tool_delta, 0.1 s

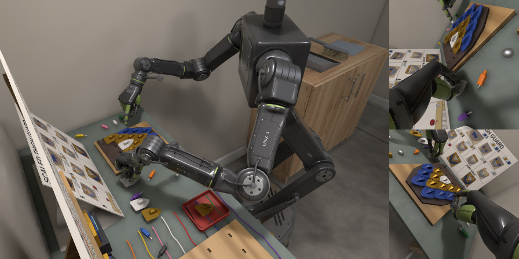R -276 701 972, -5 99 -9, -49 -10 -86, 0, tips 33 78 94, 29 110 121, 5 40 64, -10 37 59, -22 38 55. L -233 726 648, -25 96 -14, 63 5 -77, 6, tips 15 -36 124, 24 -56 126, 6 -57 125, -10 -40 62, -21 -39 56. Base. Camera 753, -1 63 78, 100 2 0

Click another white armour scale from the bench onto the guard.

R500500500t500500500i500499500m500500500r500500500l500500500 L499500493500500500494t502489497i498507498m499504498r500500497l501499499 B500500500
